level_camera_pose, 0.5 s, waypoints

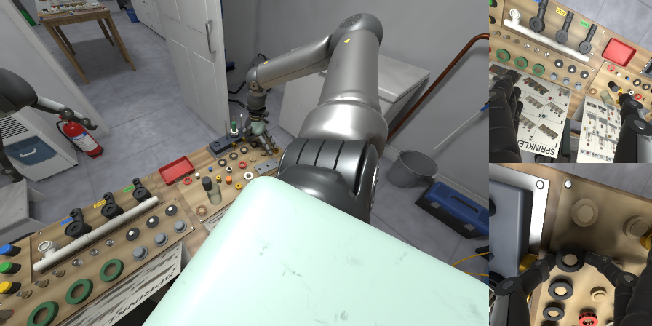R 47 605 593, 0 100 0, 84 0 -54, 35, tips 0 -28 145, 23 99 132, 0 25 146, -23 99 132. L -388 260 250, 0 100 0, 54 0 84, 126, tips 0 76 145, 23 -74 147, 0 -74 147, -23 -74 147. Camera 623, 0 79 62, 100 0 0
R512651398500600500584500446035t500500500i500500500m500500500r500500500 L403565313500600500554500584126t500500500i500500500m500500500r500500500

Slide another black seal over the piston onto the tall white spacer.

R512650398500600500584500446020t500508498i500491507m500490498r500490507
